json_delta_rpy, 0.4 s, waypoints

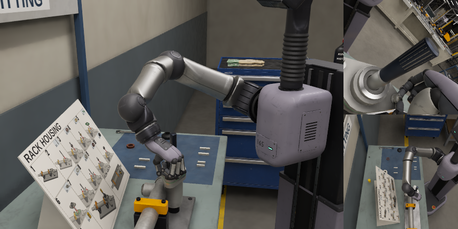R 443 31 136, 1 0 -100, -60 80 -1, 0, tips 10 30 89, 16 43 90, 5 37 54, -8 35 49. Base. Camera 782 759 572, -41 -86 -31, -90 43 -1

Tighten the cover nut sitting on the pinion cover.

{"arm": {"position": {"x": -0.1, "y": -2.5, "z": -0.9}, "rotation": {"roll": 0.3, "pitch": 0.2, "yaw": -25.8}, "grip": 0.01, "thumb": {"thumb_x": 5.1, "thumb_y": 3.7, "thumb_z": -2.0}, "index": {"index_x": 0.2, "index_y": -3.6, "index_z": -2.2}, "middle": {"middle_x": 0.0, "middle_y": 1.0, "middle_z": -1.9}, "ring": {"ring_x": 0.0, "ring_y": 0.9, "ring_z": -1.4}}, "base": {"forward": 0.0, "left": 0.1, "turn_left": 0.0}}
